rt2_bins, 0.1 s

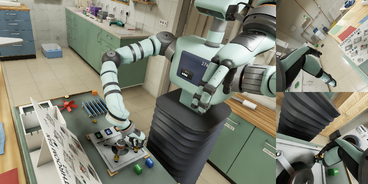R 373 -7 903, 0 -1 -100, -76 64 -1, 5, tips 12 28 104, 13 54 104, 5 37 56. L 511 268 1368, 0 0 -100, -100 0 0, 81, tips 13 10 103, 18 -89 104, 3 -90 105. Base. Camera 797 367 1512, -62 -60 -51, -75 65 14

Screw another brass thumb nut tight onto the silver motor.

0 128 128 128 129 128 112 255 128 128 128 128 128 128 128 128 128 128 128 128 128 128 128 0 128 128 128 128 128 128 128 128 128 128 128 128
